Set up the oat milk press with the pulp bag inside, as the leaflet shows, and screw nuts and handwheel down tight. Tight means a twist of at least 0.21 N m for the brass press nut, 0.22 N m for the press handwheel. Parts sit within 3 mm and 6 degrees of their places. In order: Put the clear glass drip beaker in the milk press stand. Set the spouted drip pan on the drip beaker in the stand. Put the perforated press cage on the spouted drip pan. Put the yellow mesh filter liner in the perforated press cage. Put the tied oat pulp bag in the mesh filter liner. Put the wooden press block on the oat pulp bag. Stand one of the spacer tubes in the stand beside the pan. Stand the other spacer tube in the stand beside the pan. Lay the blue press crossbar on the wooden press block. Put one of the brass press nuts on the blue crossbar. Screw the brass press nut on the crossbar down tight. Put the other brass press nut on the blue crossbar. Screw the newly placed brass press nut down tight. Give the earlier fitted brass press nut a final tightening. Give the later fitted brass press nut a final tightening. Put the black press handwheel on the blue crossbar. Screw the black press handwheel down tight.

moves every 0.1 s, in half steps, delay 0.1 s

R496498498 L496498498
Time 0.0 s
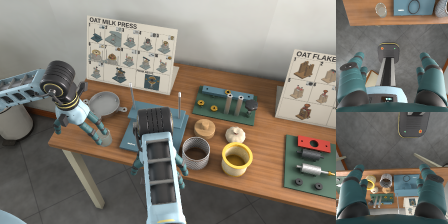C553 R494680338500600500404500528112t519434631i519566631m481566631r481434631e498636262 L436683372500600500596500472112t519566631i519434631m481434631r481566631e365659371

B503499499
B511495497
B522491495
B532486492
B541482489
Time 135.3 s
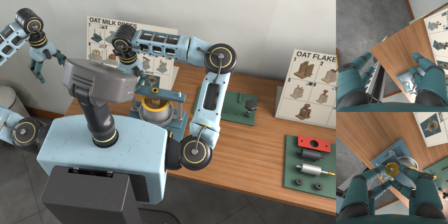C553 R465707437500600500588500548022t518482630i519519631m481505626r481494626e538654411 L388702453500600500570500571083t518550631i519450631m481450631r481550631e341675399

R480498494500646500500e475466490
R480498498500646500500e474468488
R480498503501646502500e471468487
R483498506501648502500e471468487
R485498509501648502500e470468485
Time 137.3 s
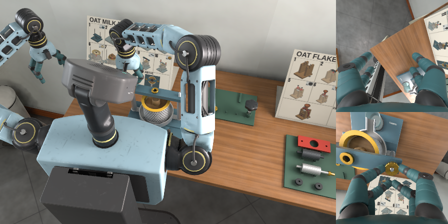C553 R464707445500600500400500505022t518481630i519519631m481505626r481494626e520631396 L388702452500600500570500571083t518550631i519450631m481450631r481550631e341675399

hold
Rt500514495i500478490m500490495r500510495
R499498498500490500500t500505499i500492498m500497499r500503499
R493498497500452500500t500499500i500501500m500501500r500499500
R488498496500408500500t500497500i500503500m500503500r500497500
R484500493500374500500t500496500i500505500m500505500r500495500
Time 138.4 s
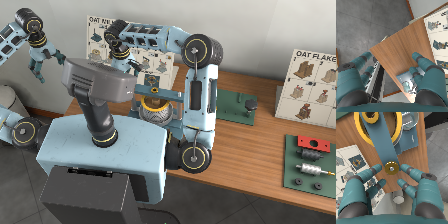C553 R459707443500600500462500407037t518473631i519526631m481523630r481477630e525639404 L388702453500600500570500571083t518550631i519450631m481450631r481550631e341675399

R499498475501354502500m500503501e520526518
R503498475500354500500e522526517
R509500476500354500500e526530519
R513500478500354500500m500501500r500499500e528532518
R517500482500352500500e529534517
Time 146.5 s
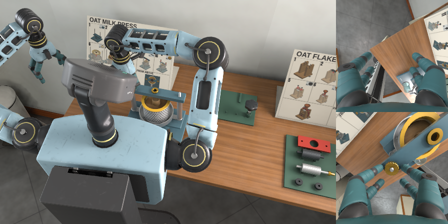C553 R461708437500600500577500436036t519474631i519526631m481526631r481474631e532647409 L388702453500600500570500571083t518550631i519450631m481450631r481550631e341675399

R522500489500352500500e527534514
R522498494500352500500
R524498497500352500500
R524500502500354500500
R523500507500354500500
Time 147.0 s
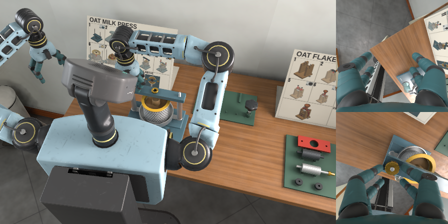C553 R465707437500600500594500535036t519474631i519526631m481526631r481474631e538654412 L388702453500600500570500571083t518550631i519450631m481450631r481550631e341675399

R519500512500354500500e512532512
R516500514500352500500e506528510
R512500516500352500500e502526511
R509500518500352500500
R504500518502352499500
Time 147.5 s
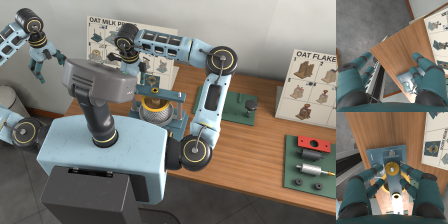C553 R468708440500600500516500599036t519474631i519526631m481526631r481474631e540660414 L388702452500600500570500571083t518550631i519450631m481450631r481550631e341675399

R498500520502352499500
R494498518502360499500
R496498512500400500500
R498498504500444500500
hold
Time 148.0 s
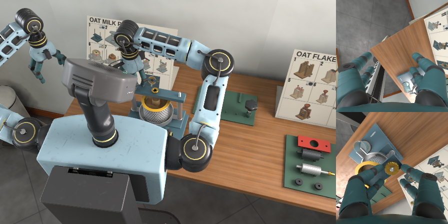C553 R467707444500600500437500578036t519474631i519526631m481526631r481474631e537665416 L388702453500600500570500571083t518550631i519450631m481450631r481550631e341675399

hold
hold
hold
R502500499500502500500t500511500i500489500m500488500r500512500
hold
R503500498500502500500t500503500i500497500m500498500r500503500
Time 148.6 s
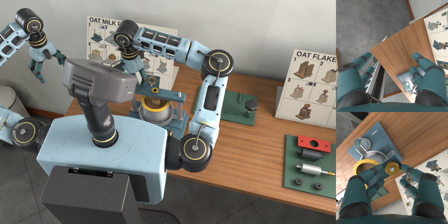C553 R467708444500600500435500576026t519479631i519522631m481521631r481479631e537665416 L388702453500600500570500571083t518550631i519450631m481450631r481550631e341675399

R502498496500510500500t500504498i500492497m500494497r500506497
R506500491500548500500t500511495i500481492m500485492r500515492e506488494
R508500486500590500500t500518492i500472487m500475487r500525487e510478489
R508498479500626500500m500480490r500520490e512476488
R506498475500640500500t500519492i500472487m500486493r500514493e509474488
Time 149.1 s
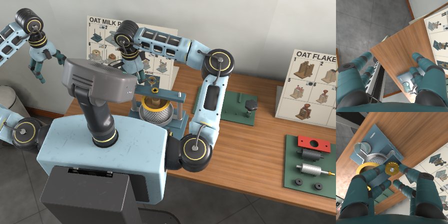C553 R467708442500600500461500592022t519481630i519519630m481506625r481494625e539663415 L388702453500600500570500571083t518550631i519450631m481450631r481550631e341675399

R502498476500646500500i500471487
R497498476500648500500t500518493
R492498479500648500500
R490498480501648502500
R485498483501648502500
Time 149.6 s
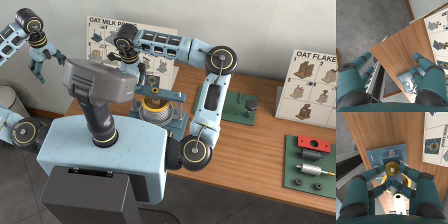C553 R467708438500600500559500580022t518481630i519519631m481505626r481495626e539657413 L388702452500600500570500571083t518550631i519450631m481450631r481550631e341675399

R483498487500648500500e484466489
R480498491500648500500e477462488
R481498495500648500500e474462488
R481498500501648502500e474466488
R482498504501646502500e472470489
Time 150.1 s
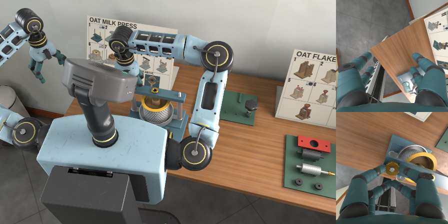C553 R463708437500600500599500488022t518481630i519519631m481505626r481495626e534650410 L388702453500600500570500571083t518550631i519450631m481450631r481550631e341675399

R485498509501646502500e471470487
R487498513500648500500e468470486
R490498515500648500500e470470485
R494498518500648500500e472470484
R499498517501648502500
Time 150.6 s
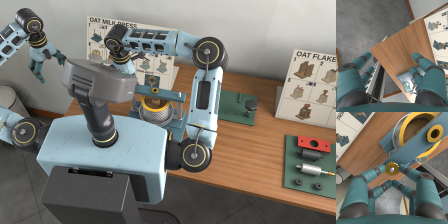C553 R459708439500600500539500408022t518481630i519519631m481505626r481495626e529644407 L388702453500600500570500571083t518550631i519450631m481450631r481550631e341675399

R504498518502648499500
R509498518502646499500
R512498516502646499500
R516498514500646500500
R519498512500648500500e478468471
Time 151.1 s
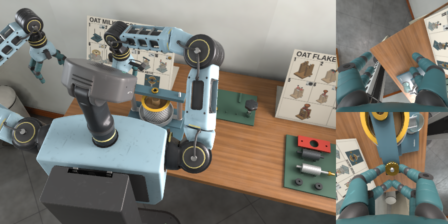C553 R460708443500600500440500420022t518481630i519519631m481505626r481495626e524638403 L388702453500600500570500571083t518550631i519450631m481450631r481550631e341675399

R521498508500648500500
R523498503502640499500
R516498500502600499500
R511498498502556499500
hold
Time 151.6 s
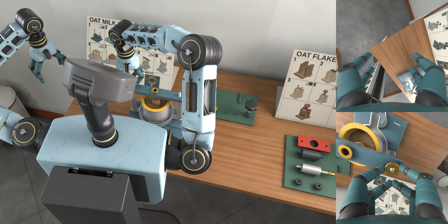C553 R463708445500600500400500500022t518481630i519519631m481505626r481495626e521632398 L388702452500600500570500571083t518550631i519450631m481450631r481550631e341675399

hold
R502498499500500500500
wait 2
Rt500509497i500485495m500493497r500507497
R501498497500490500500t499500500i500499500m500501500r500501500
R495498496500452500500t500498500i500502500m500502500r500498500
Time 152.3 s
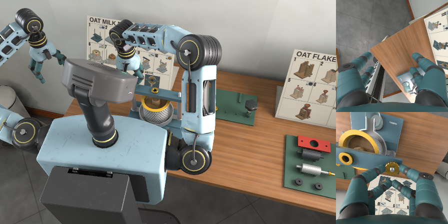C553 R464708445500600500400500504024t518480630i519520631m481506626r481494627e521632398 L388702452500600500570500571083t518550631i519450631m481450631r481550631e341675399

R490498495500408500500t500496500i500504500m500504500r500496500
R485500490500376500500t500494500i500506500m500510502r500488502
R484500489500360500500t500494500m500514503r500486503
R483500484500356500500t500498501i500503500m500513504r500487504
R487498482500354500500i500501500m500510503r500490503
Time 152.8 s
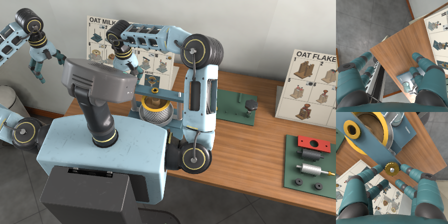C553 R461708444500600500428500431037t518474631i519526631m481519629r481481629e524638403 L388702453500600500570500571083t518550631i519450631m481450631r481550631e341675399

R489498478500354500500m500506502
R495498477500354500500m500504501e520528521
R502500476500354500500r500498500e522526517
R504500476500354500500t500499500e524528516
R510500478500354500500r500499500e527530517
